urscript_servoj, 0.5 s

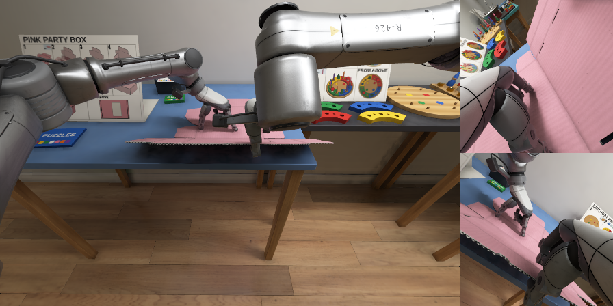R joints 102 52 -70 126 -116 93 -85, 512 -54 917, 19 0 -98, 98 1 19, 4, tips 15 21 122, 21 36 82, 7 47 81, -11 43 71. L joints 91 41 -79 75 123 -59 -45, 715 42 814, 0 1 -100, 0 100 1, 74, tips 9 9 133, 16 -115 133, 7 -47 81, -11 -43 72. Torso joints 500. Base. Head 0 41. Camera 137 0 1207, 75 0 -66, 0 -100 0
servoj([1.7737, 0.9155, -1.2207, 2.2073, -2.0180, 1.6202, -1.4810]) # right
rq_move(246) # right
set_thumb([0.015, 0.021, 0.122]) # right
set_index([0.021, 0.036, 0.082]) # right
set_middle([0.007, 0.047, 0.081]) # right
set_ring([-0.011, 0.043, 0.071]) # right
servoj([1.5859, 0.7211, -1.3830, 1.3174, 2.1528, -1.0356, -0.7893]) # left
rq_move(73) # left
set_thumb([0.009, 0.009, 0.133]) # left
set_index([0.016, -0.115, 0.133]) # left
set_middle([0.007, -0.047, 0.081]) # left
set_ring([-0.011, -0.043, 0.072]) # left
set_torso([0.500])
set_base([0.000, 0.000, 0.0000])
set_head([-0.0012, 0.7205])

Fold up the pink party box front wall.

servoj([1.7580, 0.8993, -1.2338, 2.2403, -2.0391, 1.6336, -1.4395]) # right
rq_move(248) # right
set_thumb([0.015, 0.022, 0.122]) # right
set_middle([0.007, 0.047, 0.080]) # right
servoj([1.5715, 0.7171, -1.3808, 1.3110, 2.1562, -1.0318, -0.8024]) # left
rq_move(110) # left
set_thumb([0.009, 0.006, 0.133]) # left
set_index([0.017, -0.115, 0.132]) # left
set_base([0.000, 0.000, -0.0006])
